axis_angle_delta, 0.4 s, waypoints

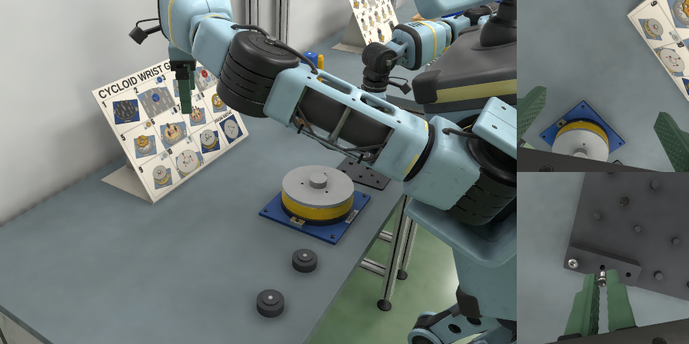R 398 -324 65, 1 0 -100, -50 87 0, 10. L 618 188 302, 0 0 -100, 60 -80 0, 110. Base. Camera 12 855 688, 46 -70 -54, -84 -54 0

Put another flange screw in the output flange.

right position: 0.3 3.9 2.9; rotation: -0.09 0.97 0.23 0.1; gripper: 0.0
left position: 0.0 0.0 -0.1
base: 0.0 0.0 0.0
